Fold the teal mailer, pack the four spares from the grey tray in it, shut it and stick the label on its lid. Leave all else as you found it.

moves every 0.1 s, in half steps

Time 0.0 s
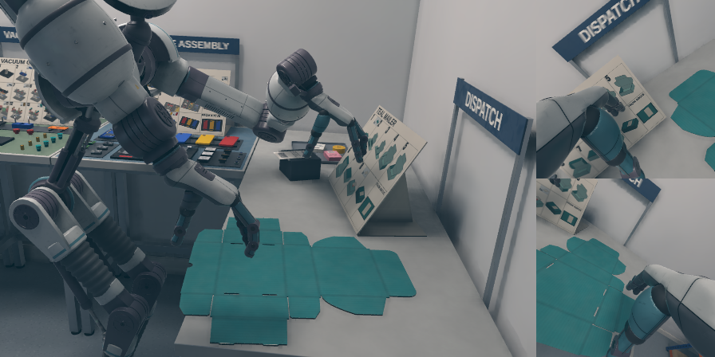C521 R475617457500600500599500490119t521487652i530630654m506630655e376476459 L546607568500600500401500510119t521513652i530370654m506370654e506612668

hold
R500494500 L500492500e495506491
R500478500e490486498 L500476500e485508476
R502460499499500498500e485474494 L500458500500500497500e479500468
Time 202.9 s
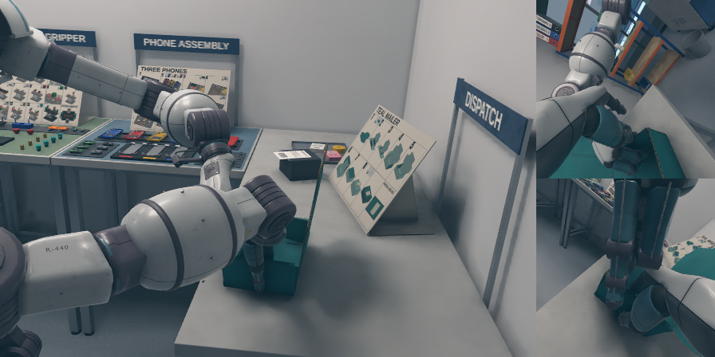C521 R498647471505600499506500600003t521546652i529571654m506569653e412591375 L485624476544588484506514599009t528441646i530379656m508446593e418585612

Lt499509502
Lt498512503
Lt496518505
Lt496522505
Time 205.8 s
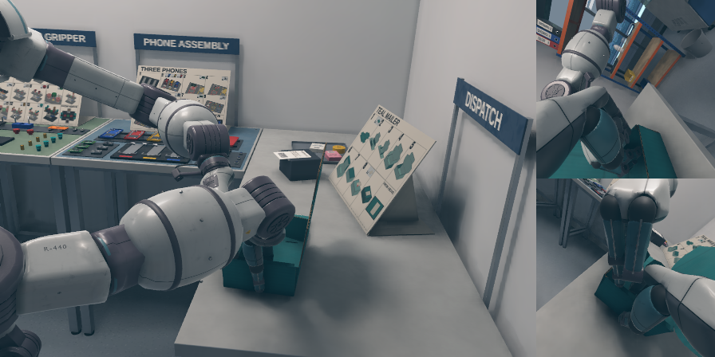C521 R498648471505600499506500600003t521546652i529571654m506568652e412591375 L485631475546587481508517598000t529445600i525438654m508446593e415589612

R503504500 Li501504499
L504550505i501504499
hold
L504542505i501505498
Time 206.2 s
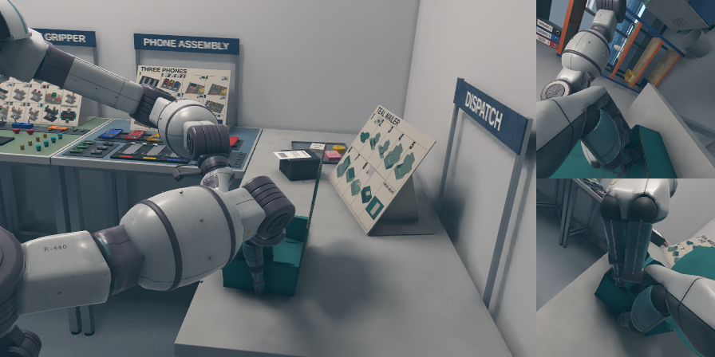C521 R498648471505600499506500600003t521546652i529571654m506568653e412591375 L485631475546587481508517598000t529445600i526439654m508446593e415589612

L504526505e504494499
L503512503i501504499
L503498503i501505499
L502492506i501504499
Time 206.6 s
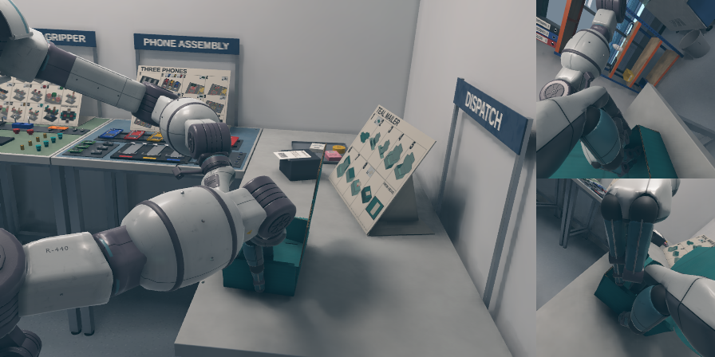C521 R498648471505600499506500600003t521546652i529571654m506568652e412591375 L485631475544588483508515599000t529445600i526439654m508446593e417588612

R500504500 L504492507i501505498
L502498509i501504498
L500508503i500502499
L499516498i499499501
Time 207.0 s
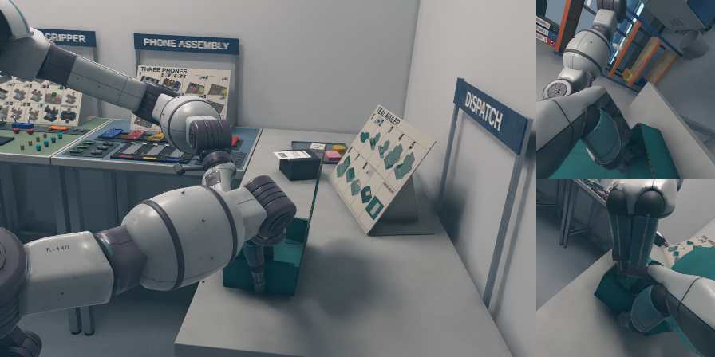C521 R499647471505600499506500600003t521546652i529571654m506568652e412591375 L485630477544588484508514599000t529445600i527444652m508446593e416587613

L499520498
L500522500
L501522502
L500522500i500498501
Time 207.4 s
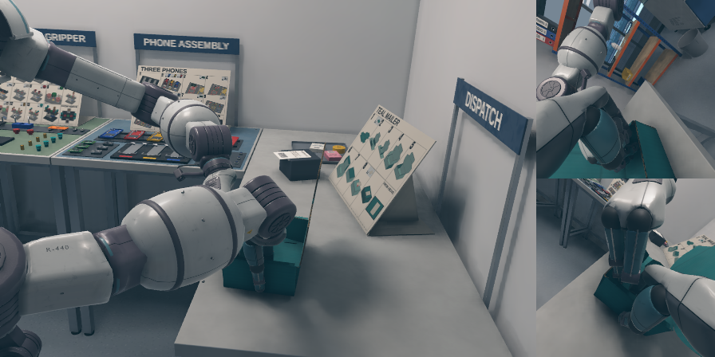C521 R499647471505600499506500600003t521546652i529571653m506568652e412591375 L485634477544588484508514599000t529445600i526443653m508446593e416588612

L500518500
L498514501i499497501
Rt502521492i500488496 Li499497501
hold
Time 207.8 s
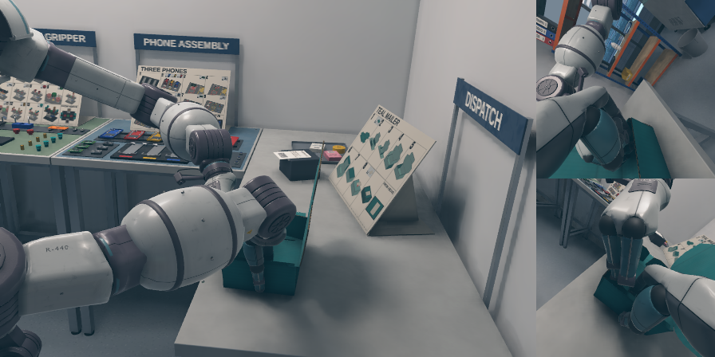C521 R499647471505600499506500600003t521545653i529570653m506568652e412591375 L485636477544588484508515599000t529445600i526440654m508446593e415589612

hold
L501500502
L501492504
L501480502
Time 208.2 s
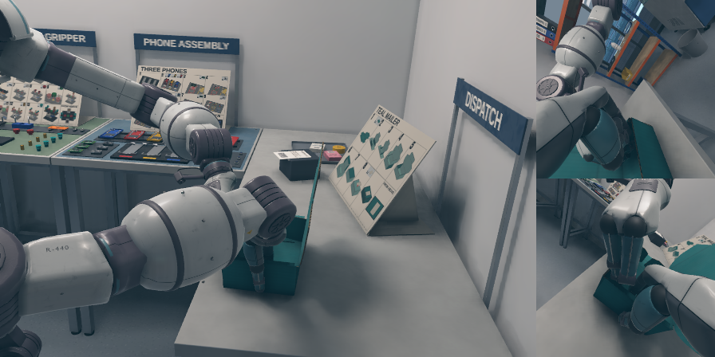C521 R499647471505600500506500600003t521546652i529570654m506568652e412591375 L485635478544588484508514599000t529445600i526440654m508446593e415589613

L500472500
L499472496i500501500
L498478491i500502499
L498490491
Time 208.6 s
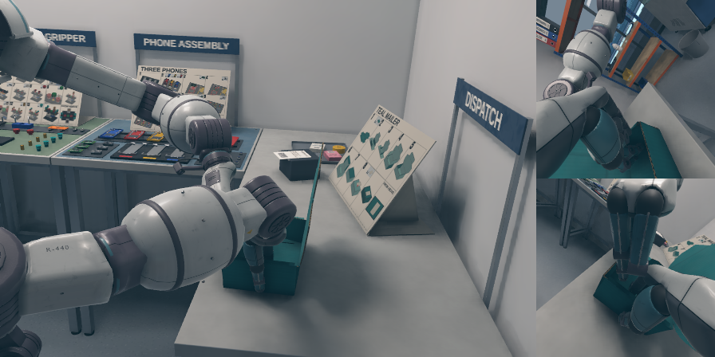C521 R499647471505600499506500600003t521546652i529570654m506569652e412591375 L485629477544588484508514599000t529445600i526439654m508446593e416587613

L499498493
Li500501500
Li500500501
hold
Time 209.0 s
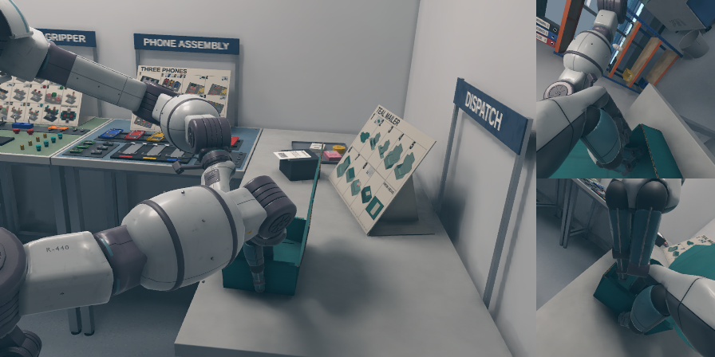C521 R499647471505600499506500600003t521546652i529570654m506569652e412591375 L485629476544588484508514599000t529445600i526440654m508446593e417587612

hold
hold
hold
L500504500
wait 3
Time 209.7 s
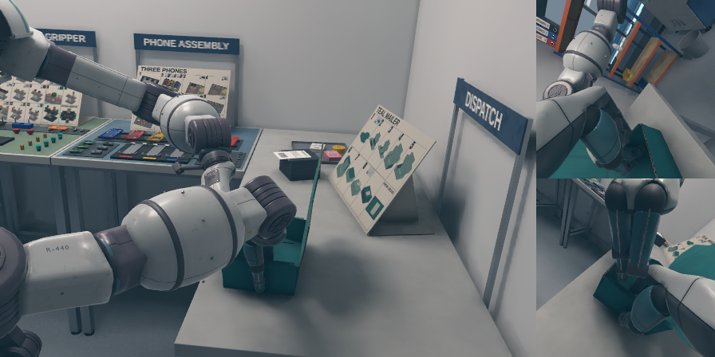C521 R499647471505600499506500600003t521546652i529570654m506569652e412591375 L485629476544588484508514599000t529445600i526440654m508446593e417587612

L499506496500494500500
L498510491500490500500
L499514493500492500500
L502514496
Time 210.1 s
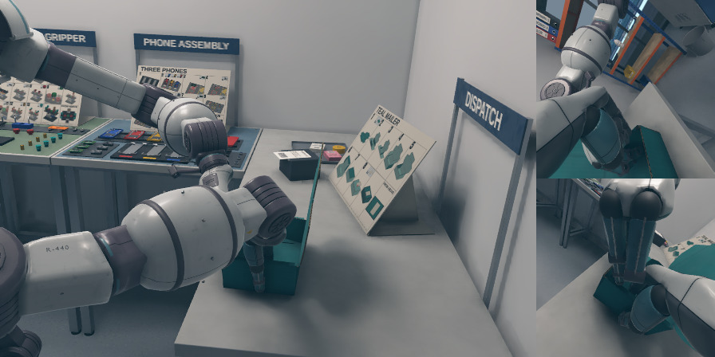C521 R499647471505600499506500600003t521546652i529570654m506569652e412591375 L484631475545588486503514599000t529445600i526440654m508446593e416589611

L503514500
L501520502
L503526503
L502532506
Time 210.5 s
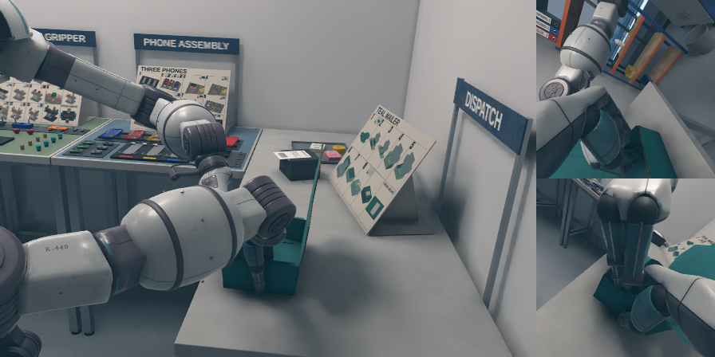C521 R498647471505600499506500600003t521546652i529570654m506569653e412591375 L484631474545588485503515599000t529445600i526440654m508446593e416590610

L502538506i500501500
R500504500500500500500 L502544506
Rt504521492i500488495 L502546506i500502499
Li500503499
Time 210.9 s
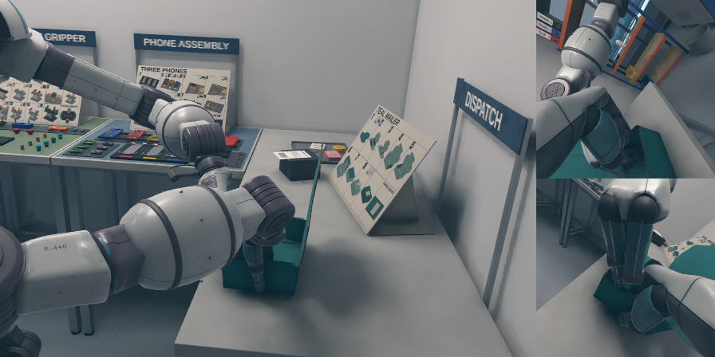C521 R498648471505600499506500600003t520546652i529570654m506569653e412591375 L484631475546587484503516599000t529445600i525438654m508446593e415590611

L504548505
Li501504499
hold
Li501504499
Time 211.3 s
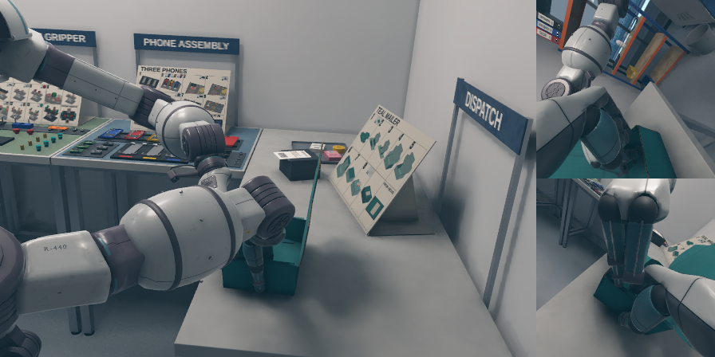C521 R498648471505600499506500600003t521546652i530570654m506569653e412591375 L484631475546587484503517599000t529445600i526439654m508446593e415591611

R501504502t503515495i500491497m500493496
R501502502t501505499i500497499m500497499 Li501504499
R501500504t500499500i500501500m500501500 Li501505498
R502500506
R504494505i500501500m500501500 Li501504499
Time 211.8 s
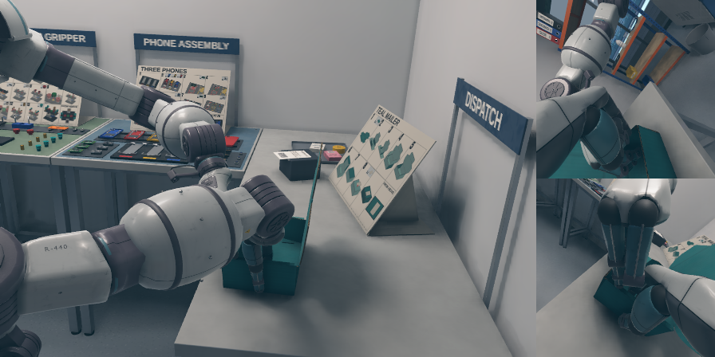C521 R498647472505600499506500600008t520542653i530572654m506570653e412591375 L484632475546587484503517599000t529446600i526440654m508446593e415591611

R508470501t501501499i500501500m500501500 Li501504499
R512446498t501499499i500503500m500503500e511472491
R513432497t501494499i500507500m500508500e514464489 Le500502497
R509432492t501489500i500511500m500512501
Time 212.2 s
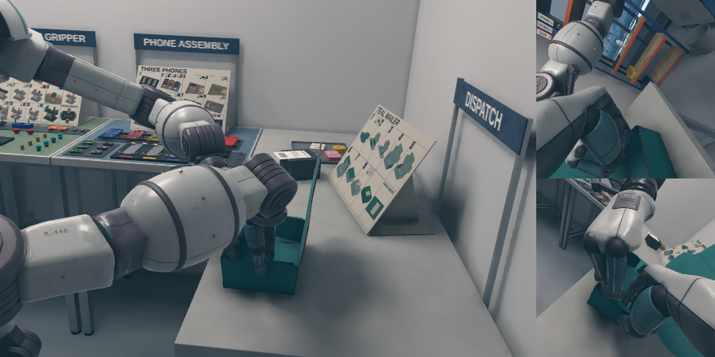C521 R499635472506600499506500600017t521538652i530577654m506576653e414586374 L484631475546587484503517599000t529446600i526440654m508446593e415590611

R509430477i500510501m500511502
R506436457t500494501
R498456432t500498501 Li501505498
R493478418m500501500
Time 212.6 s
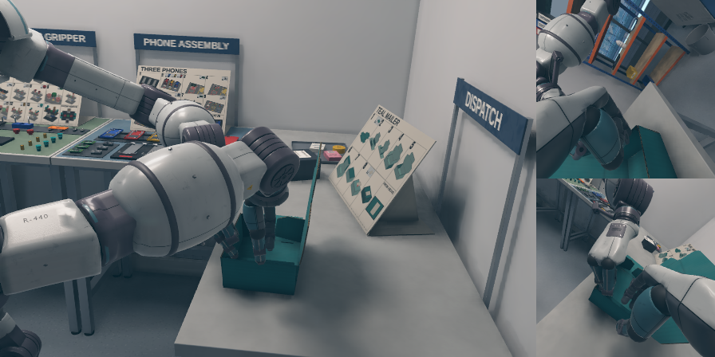C521 R498624463506600499506500600034t521531653i530585655m506584655e412581368 L484631475546587484503517599000t529445600i526440654m508446593e415590611

R495494443
R502502477 Li501506498
R506506501 Li501507497
Li501505498
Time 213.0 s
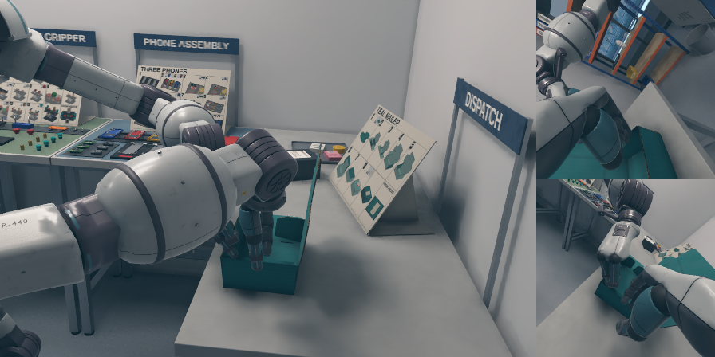C521 R497622456505600500506500600034t521531653i530585655m506585654e408580363 L484631475546587484503517599000t529445600i526441653m508446593e415590611

Li501504499
hold
R507506499 Li501505498
R510508500
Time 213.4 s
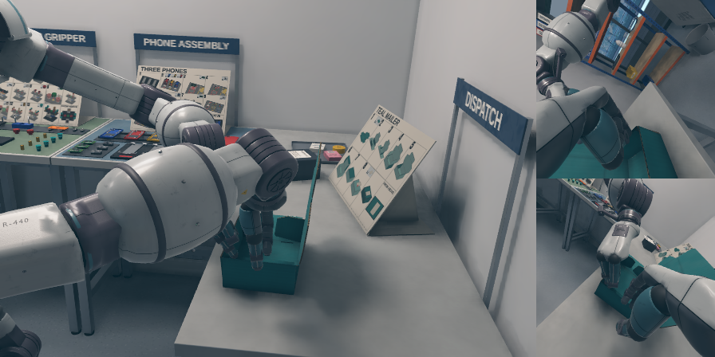C521 R497622456505600499506500600034t521531653i530585655m506585654e408580364 L484631474546587484503517599000t529445600i526441653m508446593e415590611

R510508500 Li501505498
Li501507498
hold
Li501504499
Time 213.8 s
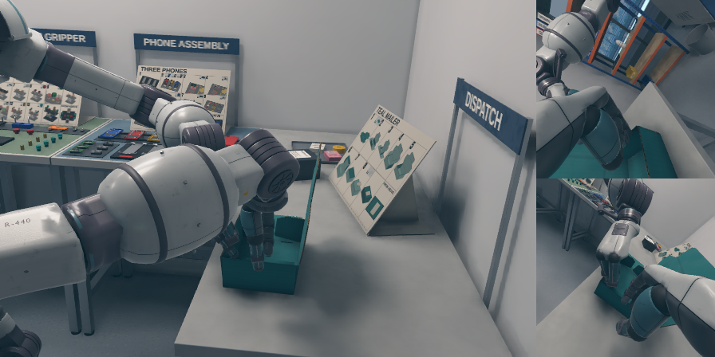C521 R498623456505600499506500600034t521531653i530585655m506585654e409580364 L484631475546587484503517599000t529446600i526441653m508446593e415590611

hold
R506506498501502502500t500499500i500501500m500501500
R505508491508512506500t500496500i500505500m500505500e490498488
R503510482514522514500t500492500i500508500m500508500 Li501504499
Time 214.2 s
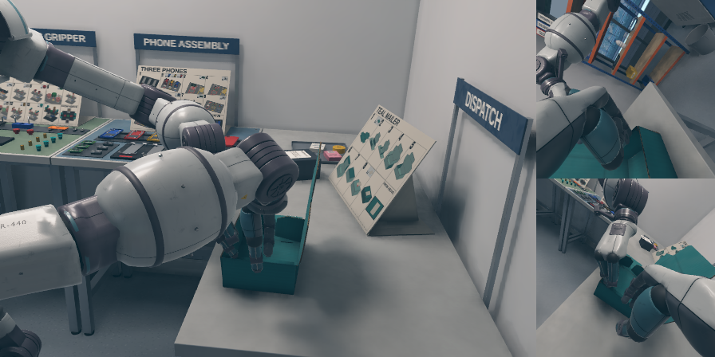C521 R497623455502600503512497599039t521528653i530588655m506588654e408580363 L484631475546587484503517599000t529445600i526441653m508446593e415590611

R503512475518528516500t500490500i500510500m500510500
R504512473518530516500t500489500i500510500m500510500
R503512475520530518500t500489500i500510500m500511500 Li501503499
R503514475520528518500t500489500i500510500m500511500
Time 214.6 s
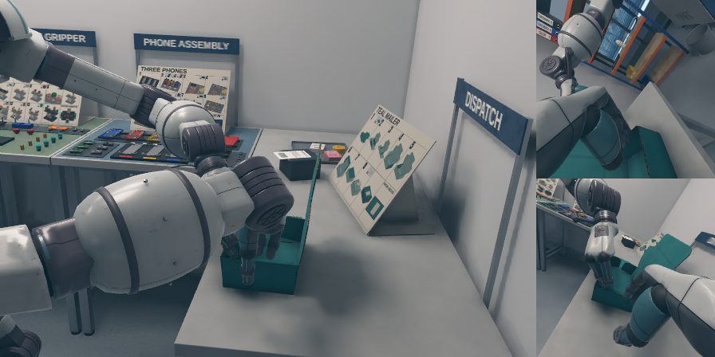C521 R496624450492598517534486593066t521515653i530601655m506602655e401582358 L484631475546587484503516599000t529446600i526441653m508446593e415590611

R501516476520528518500t500489500i500511500m500511500
R500514474518530516500t500489500i500511500m500510500 Li500502499
R501512476518530516500t500489500i500511500m500510500
R501514479520528518500t501489500i500510500m500510500 L504546505i500501500
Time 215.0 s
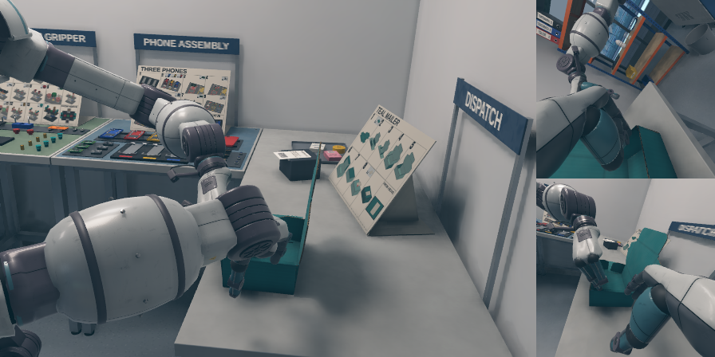C521 R495626446486593533555480581095t521500653i530616655m505616655e393584353 L484631475546587484503516599000t529446600i526441653m508446593e415590611

R500514482520528518500t501489500i500510500m500511500
R501516486520530518500t500490499i500509500m500511500
R504516489518530516500t500492498m500509499e469502481
R504516492518530516500i500504499m500506500
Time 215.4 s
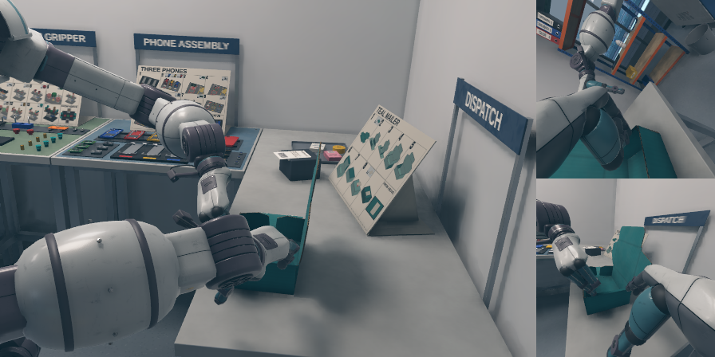C521 R494627444483587547572478566118t521489653i530627655m505628655e386586350 L484631475546587484503517599000t529446600i526440654m508446593e415590611

R502514496520528518500
R502516499520528518500 Li501502499
R504516502518530516500
R503516503517530517500 Li500501500
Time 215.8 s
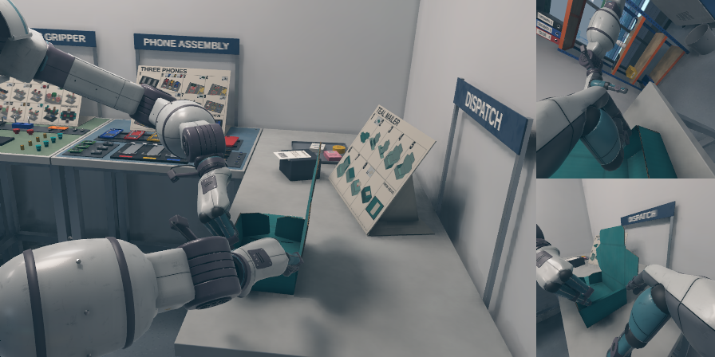C521 R494629445486576564588480543119t521487652i530629654m505631655e380587347 L484631475546587484503517599000t529446600i526441653m508446593e415590611

R501518504518530519500 Li500502499
R502518506520530518500
R502520509518528516500 Li500501500
R505516509518528516500
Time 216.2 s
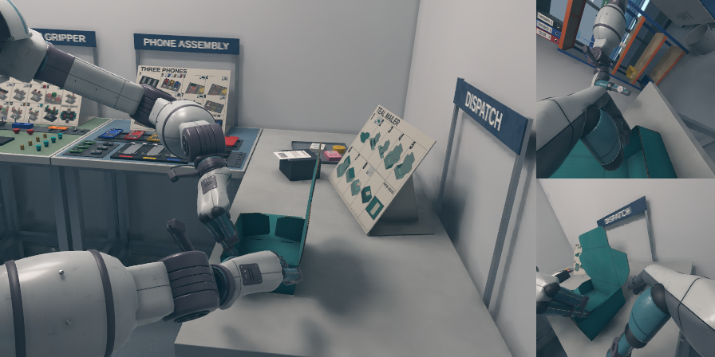C521 R493631446492565576597488521119t521486652i530629654m505631655e375588345 L484631475546587484503516599000t529446600i526440654m508446593e415590611

R504518517518530516500e491488489
R503522526518530516500e501484492
R505524535517526515500e515478496
R509526539513522513500e521488504
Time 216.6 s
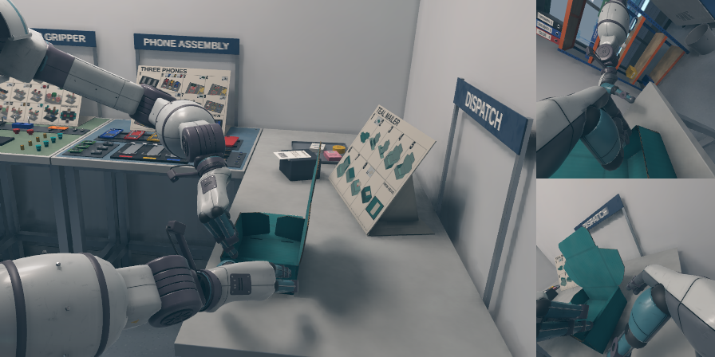C521 R494635453502554584600498499119t521486652i530629654m505631655e375585343 L484631475546587484503516599000t529446600i526440654m508446593e415590611

R510522541512518511500e514512514
R507518531508512509500
Li501502499
R507504499500502500500
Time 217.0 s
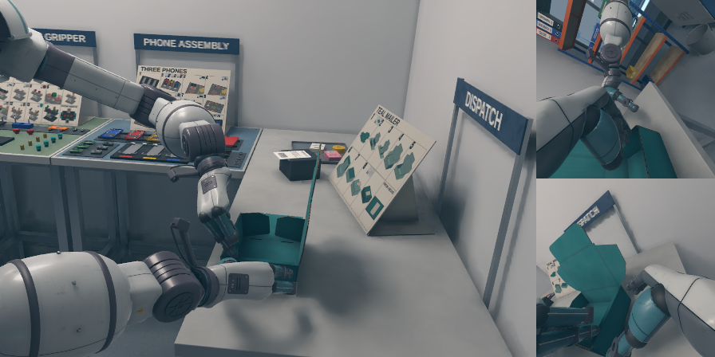C521 R494636458505550586600503492119t521486652i530629654m505631655e377587345 L484631475546587484503517599000t529446600i526440654m508446593e415589611

Li500501499
Li500501499
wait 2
Rt500497499i501508497m500512498 Li500500499
Rt501488496i502506498m501515497 Li500499500
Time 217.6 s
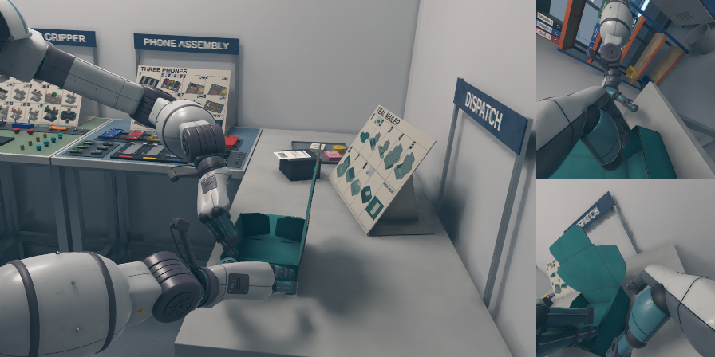C521 R495636458506550586600502492119t521486651i530631653m505634654e377587345 L484632475546587484503516599000t529446600i526441653m508446593e415589611

Rt502484494i503506498m501515496
Rt502487495i503506498m501514495 Li500498500
Rt501490495i502506497m500514494 Li500497500
Rt500491495i501506497m500514493
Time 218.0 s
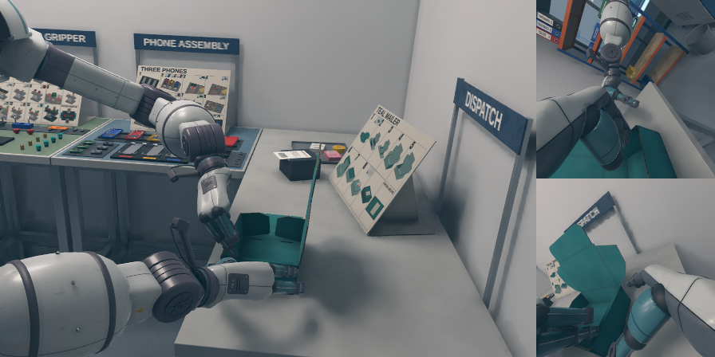C521 R495636458506550586600502492119t524473647i534640649m506655648e377587345 L484632475546587484503516599000t529446600i526440654m508446593e415589611

Rt499491495i501506496m500514492 Li500496500
Ri501506496m500513492
Rt500498499i501508495m500511492 Li500496501
Ri501511493m500508494 Li500495501
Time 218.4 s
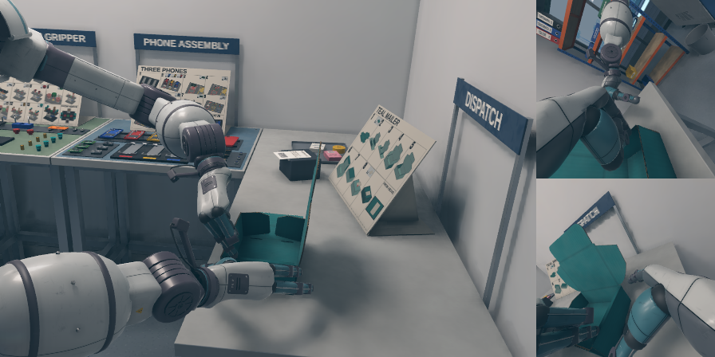C521 R495636458506550586600502492119t523465643i535648644m506672638e377587345 L484632475546587484503516599000t529446600i526440654m508446593e415589611

Ri501511493m500506497
Ri501511493
Ri501510492m500503498 Li500495501
R506508501m500505497
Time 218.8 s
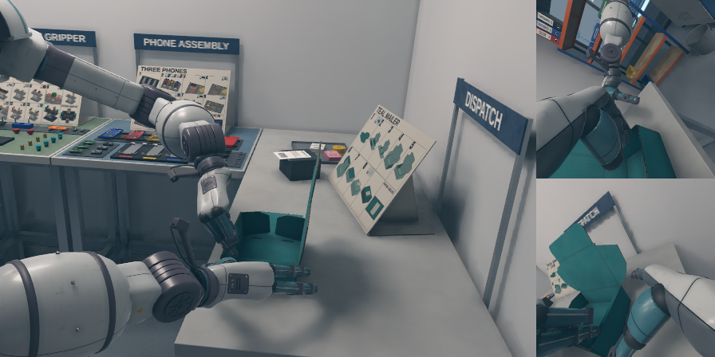C521 R495636458506550586600502492119t524466643i536663634m506679634e377587345 L484632475546587484503517599000t529446600i526439654m508446593e415589611

R511518507i500505496 Li499494501
R514528514m500504498
R513530523m500505496
R510526528i501505496m500505495
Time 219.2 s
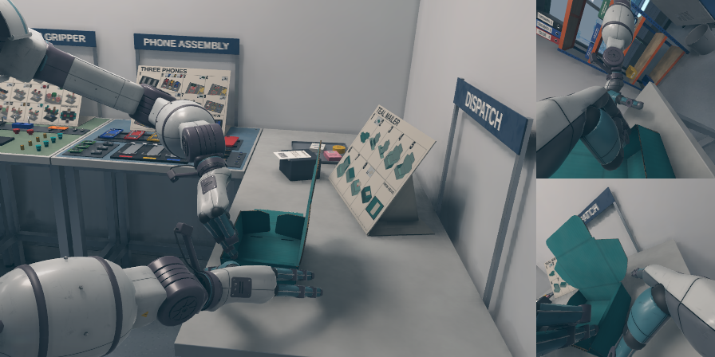C521 R496640461506550586600502492119t524466643i536666632m506686630e379590348 L484632475546587484503517599000t529446600i525438654m508446593e415590611

R507524531i501505496m500504496 Li500494501
R505524532i501504496
R506522529i500504495
R506522526i500504495
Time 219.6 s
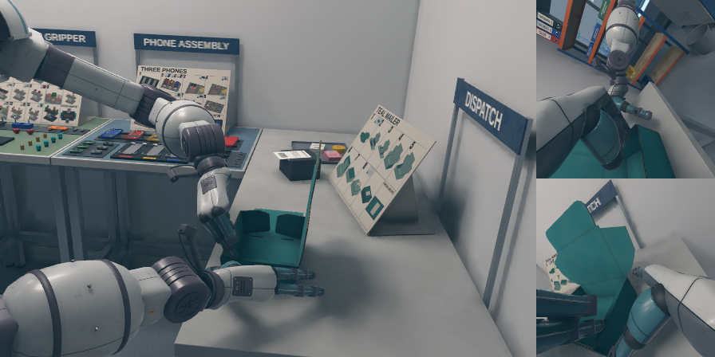C521 R496644468506550586600502492119t524466643i537671628m506690626e380597353 L484632475546587484503517599000t529446600i525437654m508446593e415590611

R505518522
R505514519
R505510516i501505495
R506510513
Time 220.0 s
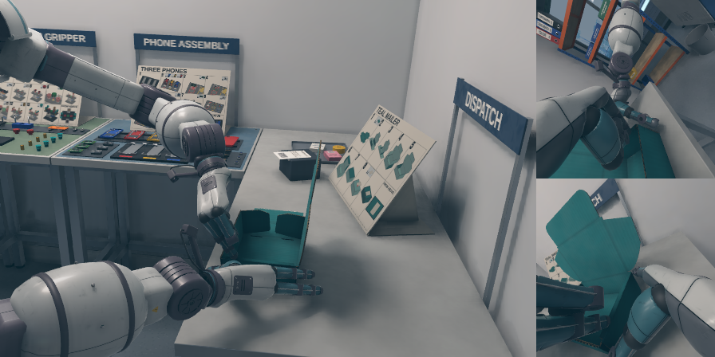C521 R496646472506550586600502492119t524466643i537672626m506690626e380602356 L484632475546587484503517599000t529445600i525437654m508446593e415590611

R505508509i500504495
Ri500504495
Ri500504495
hold
Rt499506503i499499502
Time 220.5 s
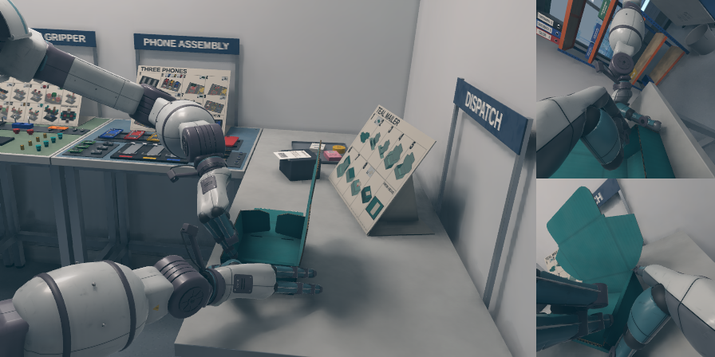C521 R496646474506550586600502492119t524466643i537675623m506690626e380603357 L484632475546587484503517599000t529445600i525437654m508446593e415590611

Rt498517508i497490510
Ri495493507
Rt501500500i497489510
Rt502506503i497488509
